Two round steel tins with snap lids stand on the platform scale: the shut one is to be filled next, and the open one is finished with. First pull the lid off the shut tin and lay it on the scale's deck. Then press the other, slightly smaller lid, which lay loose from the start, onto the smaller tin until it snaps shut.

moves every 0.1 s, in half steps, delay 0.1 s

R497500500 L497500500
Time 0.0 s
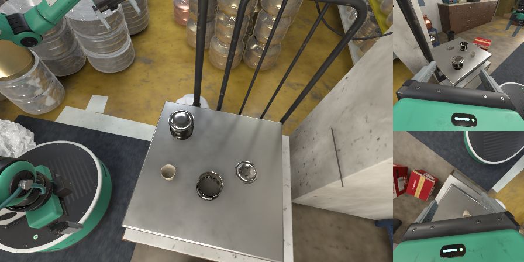C561 R428634268500600500445500584110e412525195 L440612418557537427418516445110e330636433

R497506500 L497506500
R497518500e500516500 L497518500e504514501
R497534500e499532502 L497536500e504532501
R497548500e500546500 L497550500e502544501
R499554502e504550501 L497554500e500544500
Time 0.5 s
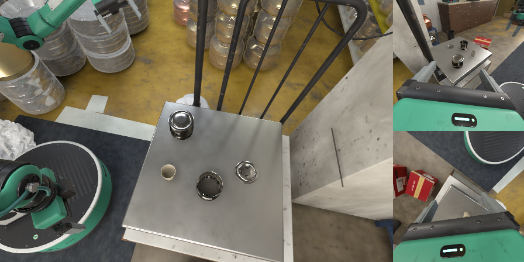C561 R428640268500600500445500584110e412532195 L440618417557537427418516445110e330642433

R497552500e503548500 L497550500e503542500
R498546499e500544500 L497544500e504540501
R498544499e500542500 L497544500e504540501
R497542500e499540502 L497542500e503538502
R497540500e497536500 L499538502e505538504
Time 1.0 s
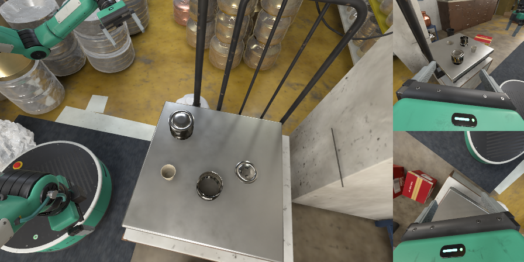C561 R428653268500600500445500584110e413544195 L440631417557537427418516445110e330653432

R497530500e490526503 L497528500e508534506
L497516500
L497504500
hold
hold
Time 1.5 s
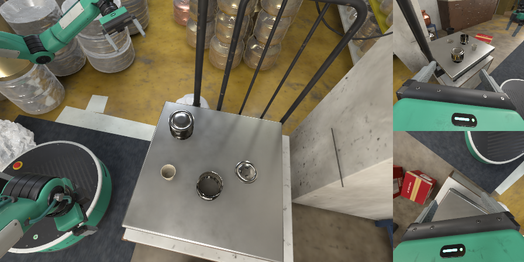C561 R427656268500600500445500584110e412547195 L440634418557537427418516445110e330658433

hold
hold
Le495490514
L498500499e487482528
Le484476535
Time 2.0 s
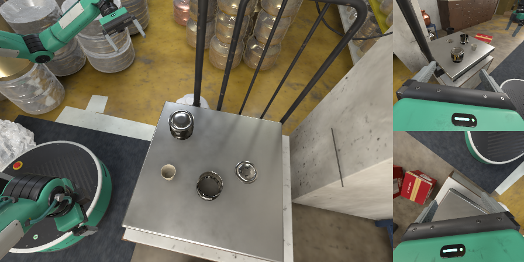C561 R428656268500600500445500584110e412548195 L440634417557537427418516445110e329657436

R502508497501494498500 L502504494498498499500
R510516490502484497500 L506510485498494499500
R523530480504468495500 L518524466496490499500
R536544472508452493500 L528532449494484498500
R550552480507438490500 L539542432493478500500
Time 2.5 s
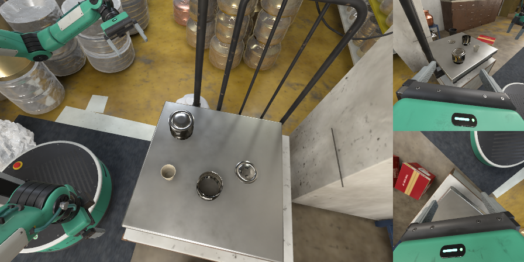C561 R432662265502600503429499570110e412548194 L444638411562535430423515439110e327659434

R564550498508432486500 L544546425493476500500
R570540527506428485500 L546550422491474498500e507546430
R569524552508428483500 L545550424491474498500e508546423
R561508566505434484500 L539546429491476498500
R550498570503440482500 L535542436492478497500
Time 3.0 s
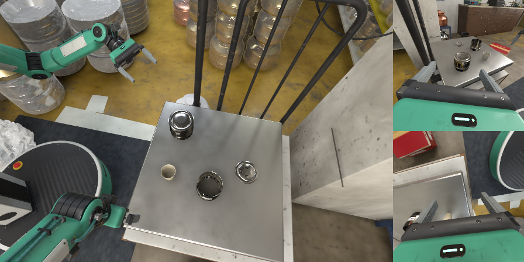C561 R450670272510599514401508515110e418566192 L456650391577529443438510422110e328671416

R539494562503448482500e511606486 L532538444494480498500
R527492548502460487500e522532511 L524530455496486499500
R518492539501468488500e535462536 L517522468496488499500
R513492540500472490500e540444547 L514522475496490499500
R514492538502474491500e531454538 L515522474497490500500
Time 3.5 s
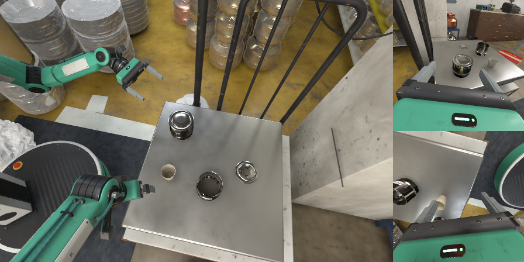C561 R458668285515597519404519479110e425572196 L463658380584526452449507414110e329676404

R515492536502472491500 L514524471497490500500
R523488552501458486500 L521538458496484499500
R532482574501442478500 L530558447492478497500
R535476589499432474500 L532568444491476498500
R536474592499430472500 L528566453493478500500
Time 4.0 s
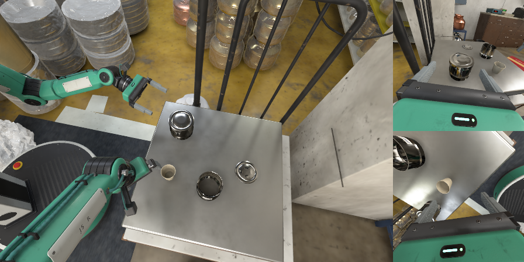C561 R465664301520594526425532442110e436560213 L469670368591524465463503407110e329680386

R533472592498432469500 L518550469496484499500e504506445
R530470590497434468500 L509534482496490499500e502502477
R530468590495434466500 L502516491497494500500e502500494
R530468590494434465500 Le502498497
R531470588492436464500
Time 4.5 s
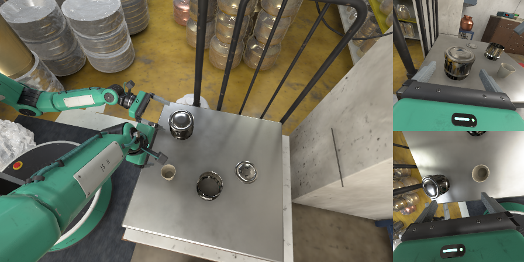C561 R474656325527589536484541411110e444549235 L472677363593523472471500404110e329681379

R528470589493436462500 L499500502
R528476586492436461500e511486568
R529486582490438460500e518510553
R529504577490440460500e522528547
R527518570490442457500e523532550
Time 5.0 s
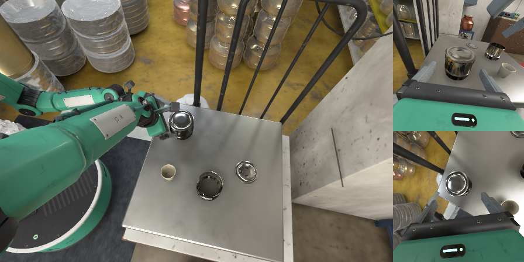C561 R483651347534582546548527416110e448548252 L472677363593523472471500404110e329681379

R526532559488446459500e522534551
R521540548490452463500
R516538532492464471500
R510528517494478481500
R502514507497490490500
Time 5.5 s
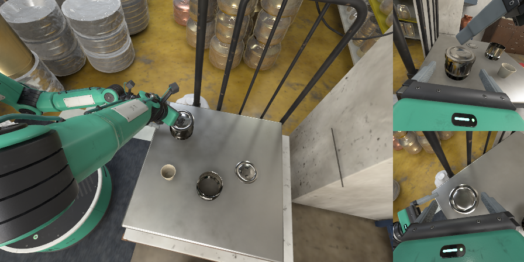C561 R488659358539576552579501439110e453557262 L472677363593523472471500404110e329681379

hold
hold
hold
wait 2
L498502503
hold
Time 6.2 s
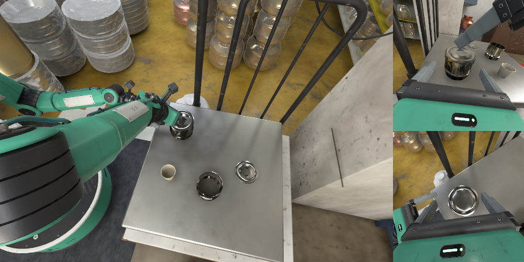C561 R489660358539576552580500440110e453558262 L472677363593523472471500404110e329681379

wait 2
R497500500
Re496498502 L497498500e505508496
Re493498502 L497500500e506516495
Re492498504 Le506520495
R497500500
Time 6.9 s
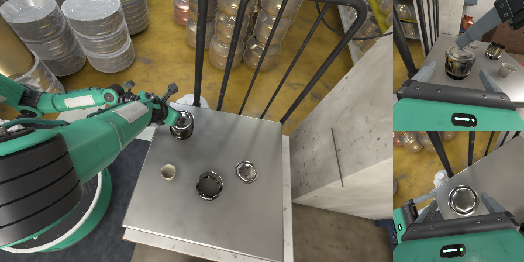C561 R489660358539576552580500440110e452559262 L472677364593523472471500404110e330684378

hold
hold
L498502499
hold
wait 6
R497502500e495496506 L497502500e504504501
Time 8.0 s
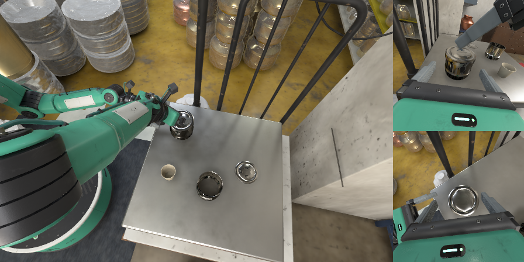C561 R488660358539576552580500440110e452559262 L472677364593523472471500404110e330684378

R497512500e495506506 L497512500e504514501
R497528500e496520505 L499528502e506528499
R499538502e498532506 L500538500e506536499
R499538502e496532505 L500538500e504538501
R497524500e498520503 L497526500e504526501
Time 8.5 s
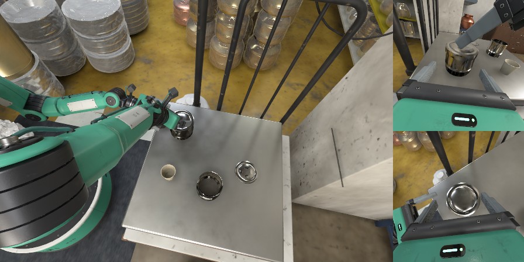C561 R489667358539576552580500440110e452566262 L472684364593523472471500404110e330692378

R497510500e498504503 L497510500
Re499496504
hold
hold
hold
L509502494e513494512
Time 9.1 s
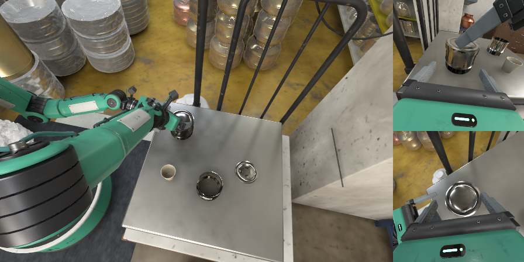C561 R489668358539576552580500440110e452567262 L472685364593523472471500404110e330693378

L523504490e526488515
R506502502 L543508482e544478521
R514504505501498498500 L558512476e556468515
R518512509 L562512477e562464511
R518520509 L556510479e557464508
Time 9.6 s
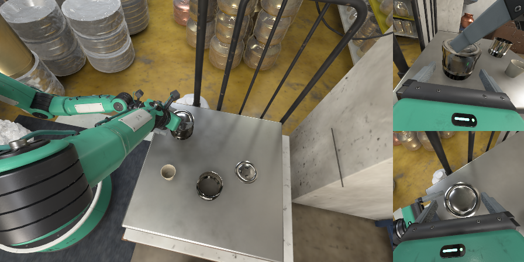C561 R491669359539576553580500441110e452568263 L483687359593523472471500404110e341687382

R512522507 L542510487e545470506
R504518505 L529506492
L514504495
R497504500
hold
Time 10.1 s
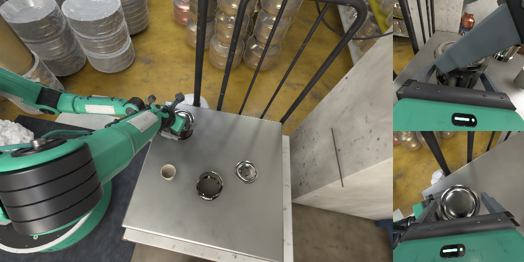C561 R493673360539576553580500441110e453571265 L491689356593523472471500404110e348683382

R497502500500500500460 L499500502501500498460
R497502500502500501460 L500500500501500498460
R497502500500500500460 L499500502500500500460
R497502500500500500490 L498500499500500500490
R497500500500500500490 L498500499500500500490
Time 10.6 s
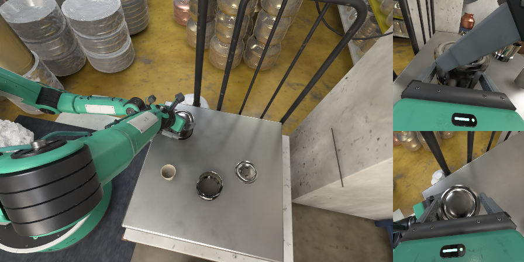C561 R493673360539575553581500441103e453571265 L491689357593523472471500404098e348683382

R497492500502500501490 L498500499500500500490
R497482500
R497468500500500500500
R497462500
R500464500e485462506
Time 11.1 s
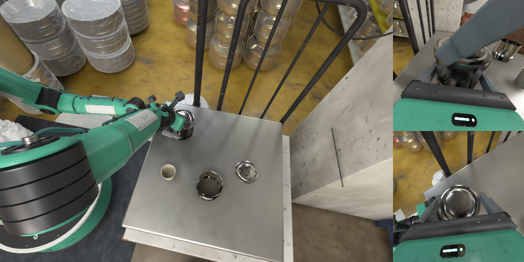C561 R493668360539575553581500441103e451565266 L491689356593523472471500404098e348683382

R500472500e490476500
R498486499e493484502
hold
hold
hold
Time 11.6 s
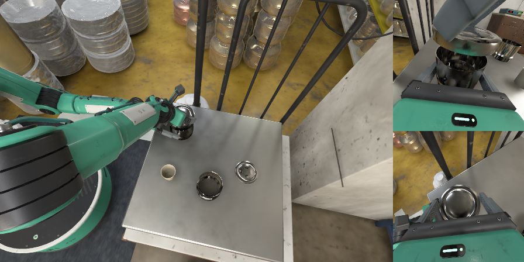C561 R493663360539576553581500441103e450562265 L491689356593523472471500404098e348683382

R504490498500502500500 L497500500500500500514
R514476495500504500500e492482501
R534458488501510498500e488474496
R554446481501514498500e488476486 L497500500
R575444474500516497500e495492474 L488496503
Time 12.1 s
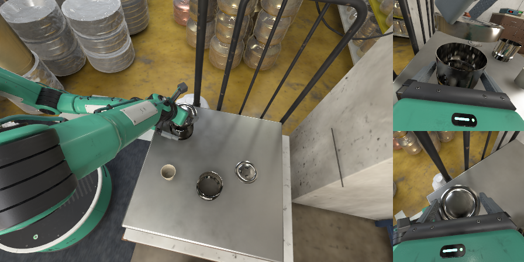C561 R498657358541575551578500437103e448558263 L491689356593523472471500404110e347683382

R588452469500518497500e510528457 L471492508
R595466464498518499500e516544459 L448482516
R599474462500518500500e514538475 L429468521
R594476465501516498500 L427444520502504504500e455526496
R583478470500514497500 L438422516504508511500e482510491
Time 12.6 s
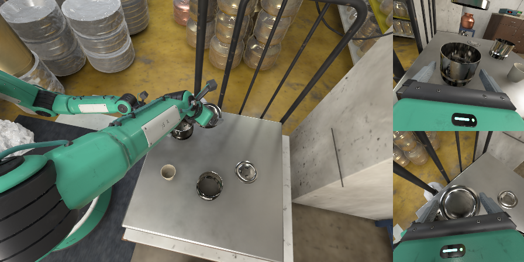C561 R522647349548576544567501426103e451566255 L480684360593523472471500404110e336690382

R561486476500510497500 L461404508508512516500
R538490486500508497500 L479396502508514519500
R516496492 L487392498510516520500
L486390499510516520500e573444543
R498498499500500500500 L484392501510514520500e578436546
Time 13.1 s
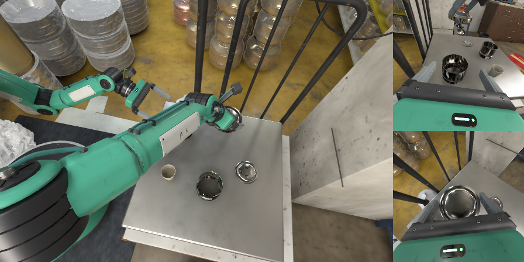C561 R534644344552575541562500422103e452568256 L472658361585539464460502408110e347682387

L486394499510514520500e579426542
R497500500 L486392499510514520500e581418536
L486392499510516520500e579410532
L484400501508514519500e571410526
L487410500507512518500e560410523
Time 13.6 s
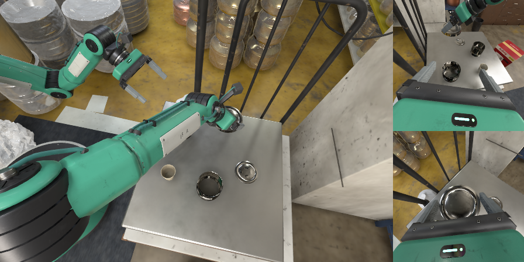C561 R534644344551576541562500422103e452568255 L469630361571557458448502415110e366662396

L489434502505510514500e542426527
L492458501504506508500e528448523
L494482501
hold
hold
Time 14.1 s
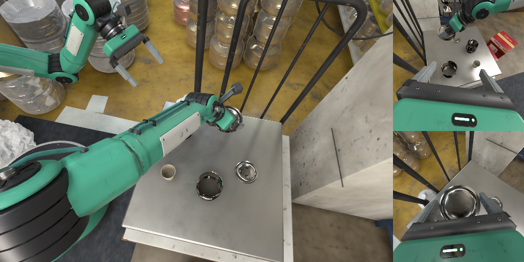C561 R534644344551576541562500422103e452568255 L467618361563565457443500418110e372652400

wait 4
R496498502
hold
hold
hold
R496502499 L497504500
R496510499e502514501 L497512500e503504502
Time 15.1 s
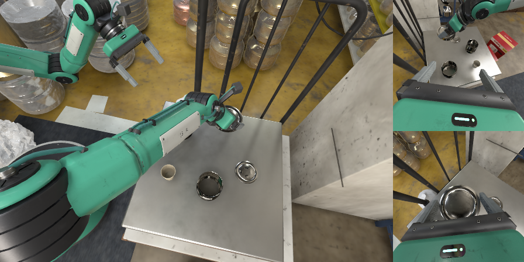C561 R534644345551576541562500422103e452568255 L467618361563564457443500418110e372652400

R497522500e502528501 L497524500e503516502
R497536500e502540501 L499534502e504530501
R497546500e502546504 L499544502e503538500
R497554500e504550505 L497554500e498546499
R497548500e502548504 L497550500e498542499
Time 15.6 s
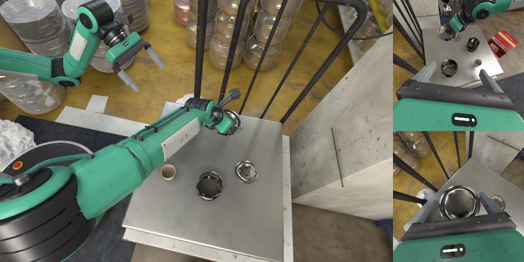C561 R534653345551576541562500422103e452577256 L467626362563564457443500418110e371661400

R497542500e500544503 L497544500e503538500
R497540500e502546501 L497540500e504536501
R497542500e502546501 L497542500e503538500
R498540499e502544501 L497540500e503536500
R496542499e500542503 L497542500e503536500
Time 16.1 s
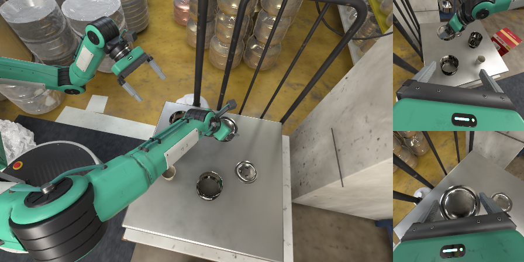C561 R534664345551576541562500422103e452589256 L467638362563564457443500418110e371673400

R497540500e500542503 L497540500e504534501
R497540500e500544503 L497542500e504536501
R497542500e502548501 L497544500e503540500
R497544500e502548501 L497544500e503540500
R497544500e502546501 L497544500e503538500
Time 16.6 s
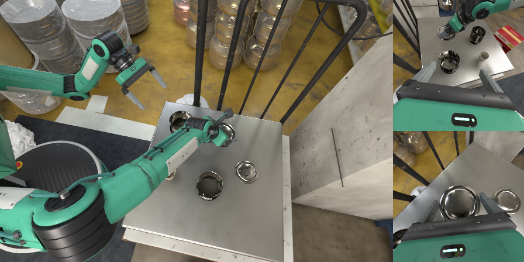C561 R534675345551576541562500422103e452600256 L467649362563564457443500418110e371684400

R497540500e502544501 L497542500e503536500
R497538500e502542501 L497540500e504534501
R497538500e500542503 L497538500e504534501
R497536500e500542500 L499536502e507534500
R497528500e498538499 L499528502e509528502
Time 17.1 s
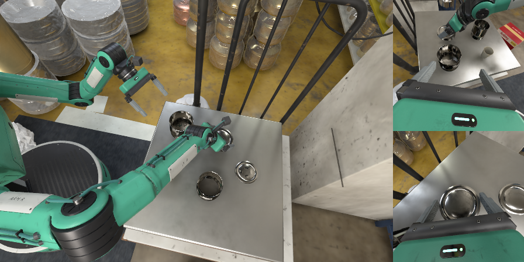C561 R534686345551576541562500422103e452610256 L467660362563564457443500418110e371694400

R497514500 L498516499
hold
R497498500
hold
hold
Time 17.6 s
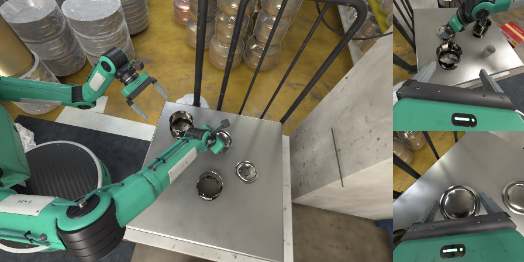C561 R534689345551576541562500422103e452613255 L467662361563564457443500418110e372697400

hold
R497506500
R497514500
R497520500
R497522500
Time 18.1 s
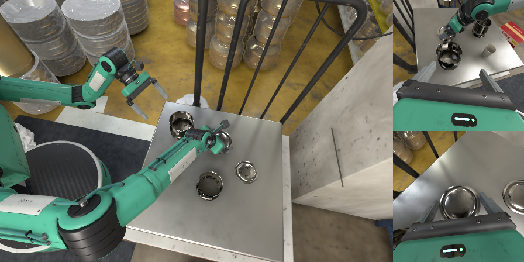C561 R534691345551576541562500422103e452614256 L467663361563564457443500418110e372697400

R496520499
R496518499500500500514
R497510500
hold
hold
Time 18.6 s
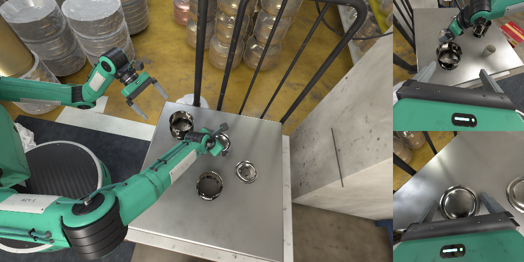C561 R534694344551575541562501422110e452615256 L467662361563564457443501418110e372697400

R497508500
hold
hold
R498496499497502500500
R502482494497508500500
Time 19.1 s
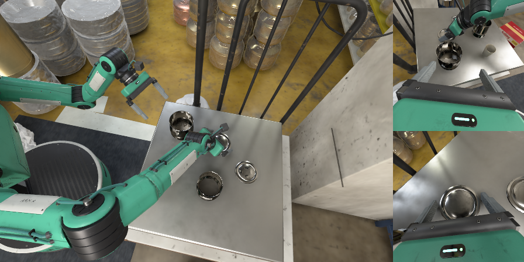C561 R534694344551575541562501422110e452615256 L467663362563564457443500418110e371697400

R514458481497516500500
R528446463498522503500
R547458440496526505500
R561482423496530505500
R568494413496530505500 L499502502
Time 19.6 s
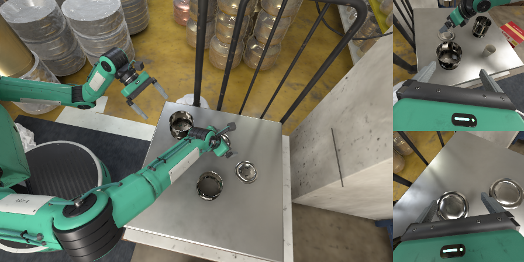C561 R541685335555578530548501412110e451612255 L467663361563564457443500418110e372697400

R567494415496530505500
R562494421496528502500
R553494430496524502500
R538496449499518502500
R524496468499512502500
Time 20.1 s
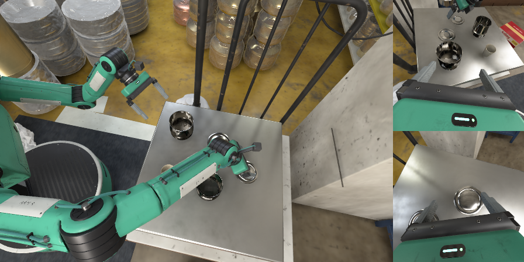C561 R557684314557581515525500403110e453616254 L467663362563564457443500418110e371697400

R509496484
hold
R498500499
hold
R497502500
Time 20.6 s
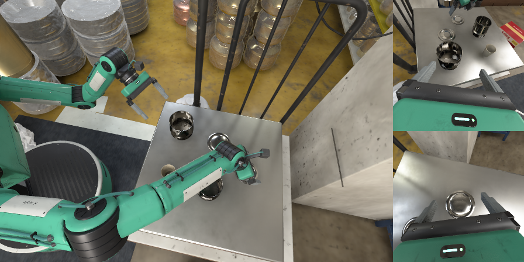C561 R559683311557581513522500402110e453617255 L467663362563564457443500418110e371697400

R496512502
R496524502
R498540503
R499546502e507518518
R497540500e504508521
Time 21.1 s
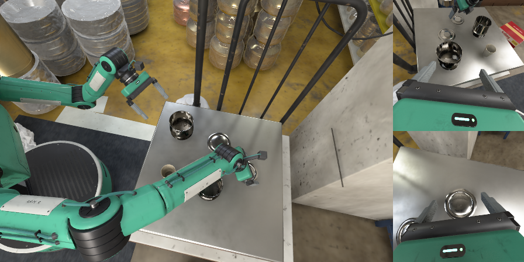C561 R560691312557581513522500402110e454619256 L467663362563564457443500418110e372697400

R496528502e503502522
R497514500
hold
hold
R498504499498500499460
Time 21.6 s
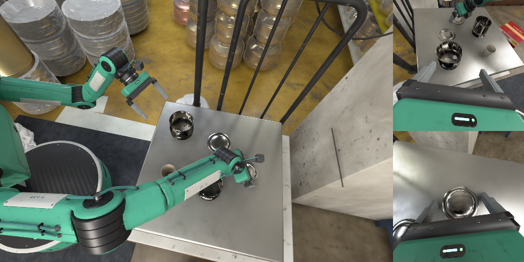C561 R559694312557581513522501402110e454619258 L467663362563564457443500418110e372697400

R498504499497500500460
R497504498497502500460
R498504496498502499490
R498502496498500499490
R497492498497500500490
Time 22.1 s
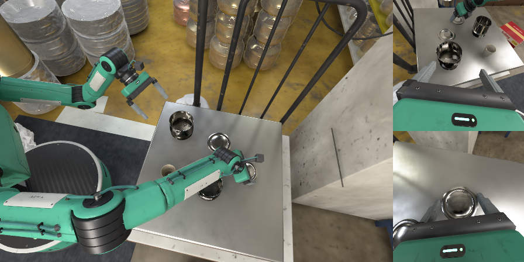C561 R559694312557581513521501402092e454619258 L467663362563564457443500418110e372697400

R497478498
R485450496
R474428491500502500500
R465410486
R459408484500502500500
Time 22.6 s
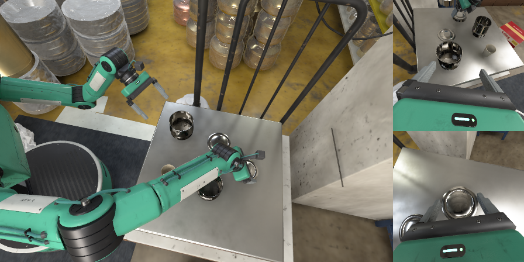C561 R555681310557581512521500402092e450610253 L467663362563564457443500418110e372697400

R446412479500502500500e464438458
R432426474500504500500
R417448470
R408474466
R402496461500502503500
